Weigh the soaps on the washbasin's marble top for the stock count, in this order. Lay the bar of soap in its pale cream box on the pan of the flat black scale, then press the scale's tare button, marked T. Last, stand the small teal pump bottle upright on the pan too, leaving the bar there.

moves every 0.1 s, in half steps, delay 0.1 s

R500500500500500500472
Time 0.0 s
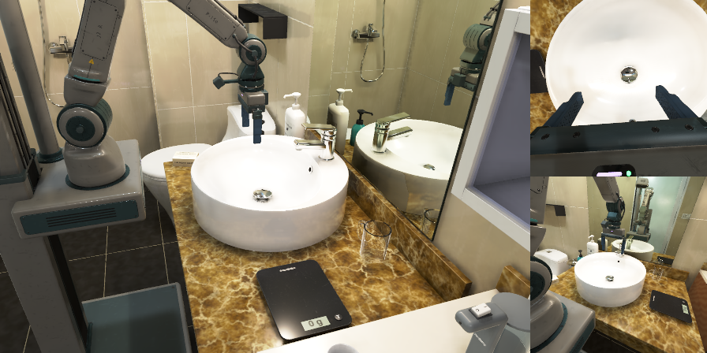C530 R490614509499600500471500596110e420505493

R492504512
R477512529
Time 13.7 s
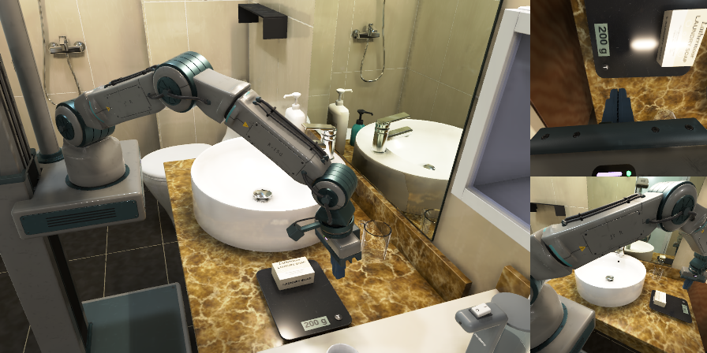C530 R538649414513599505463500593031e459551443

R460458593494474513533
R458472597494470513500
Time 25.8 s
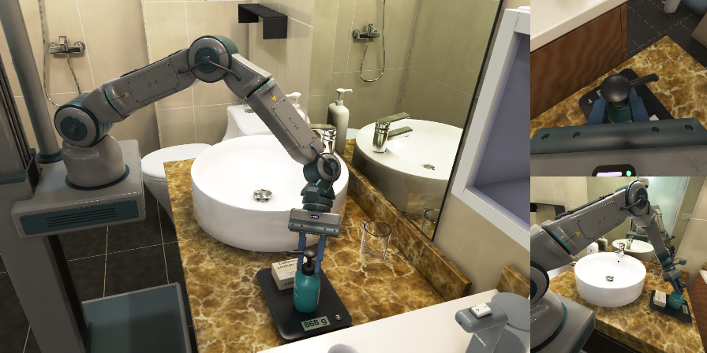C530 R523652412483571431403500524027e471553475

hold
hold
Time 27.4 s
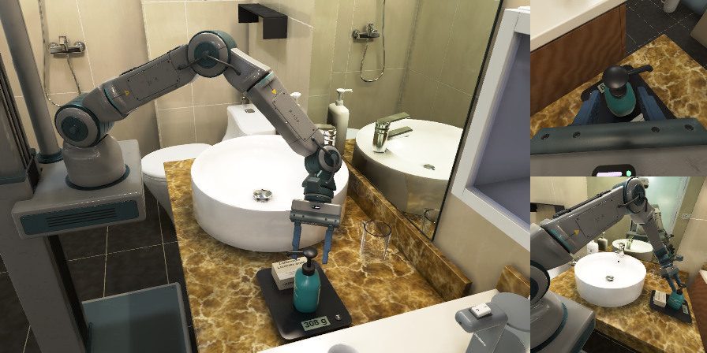C530 R525646420483571431403500524055e469548480

R515428562500500500540
R514426556500500500540
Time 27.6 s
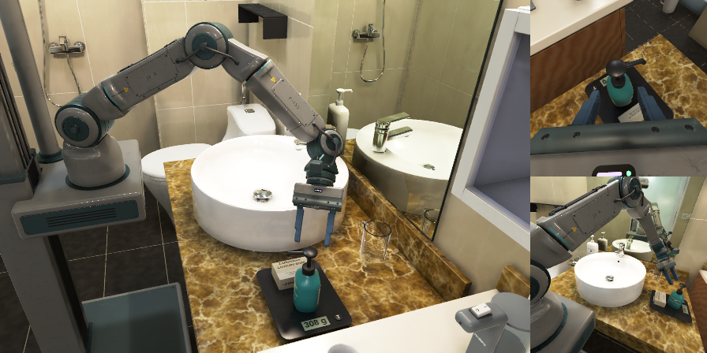C530 R526639427483571431403500524055e467544483

R512430547500500502540
R509438539500500502540
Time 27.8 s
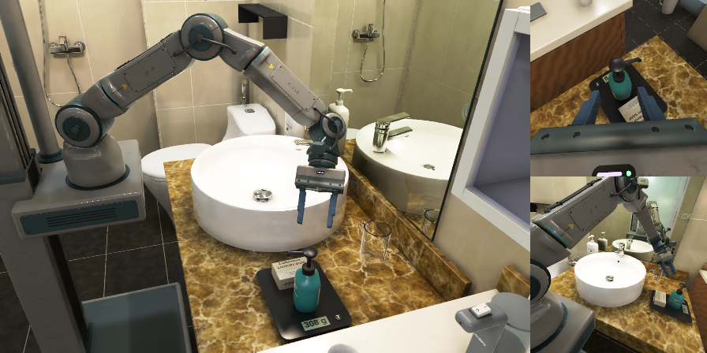C530 R528631432483571431403500524083e465541485

R505452530500500500527
R504466522
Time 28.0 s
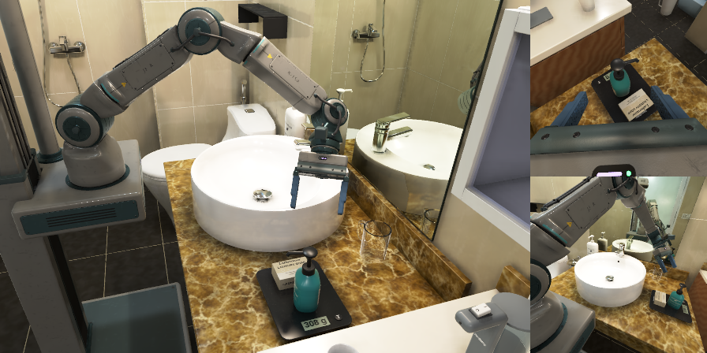C530 R528625435483571431403500523110e463538487

R504482511
hold
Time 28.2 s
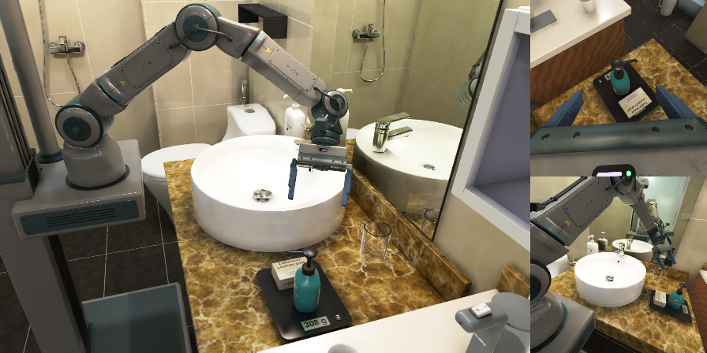C530 R529623437484571431403500523110e463538487

hold
hold
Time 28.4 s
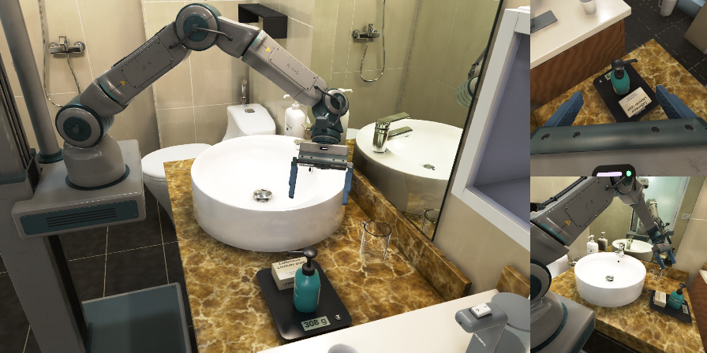C530 R529623437483571431403500523110e463538487

hold
hold
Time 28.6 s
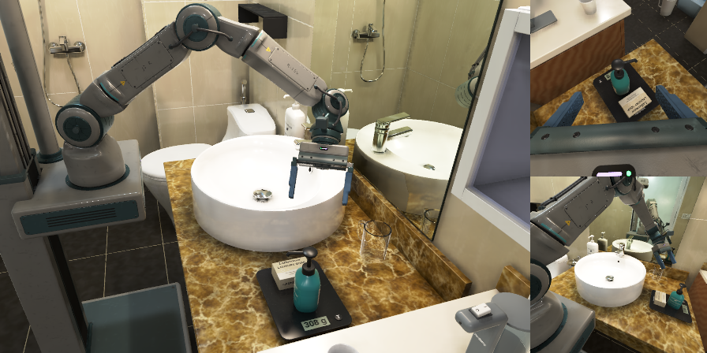C530 R529623437483571431403500523110e463538487

hold
hold
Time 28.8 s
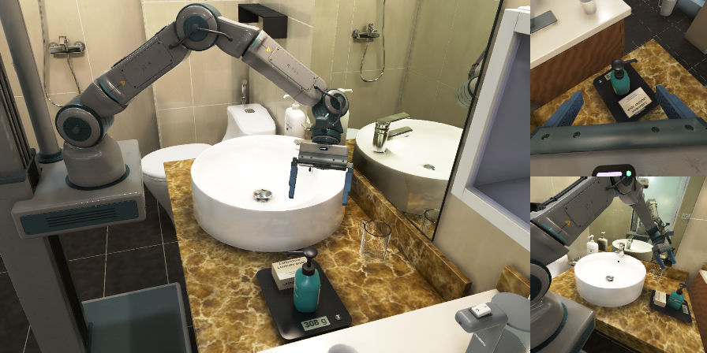C530 R529623437483571431403500524110e463538487

hold
hold
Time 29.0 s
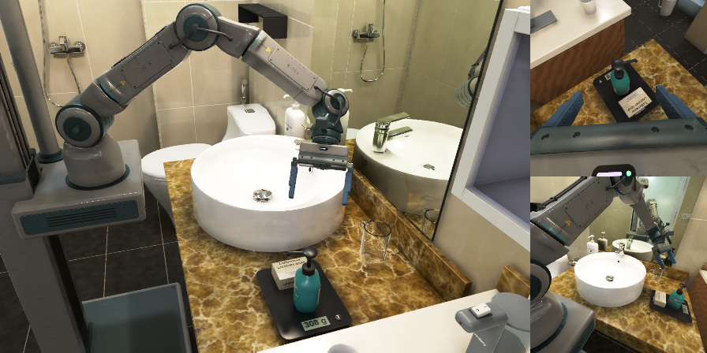C530 R529623437483571431403500524110e463538487

done
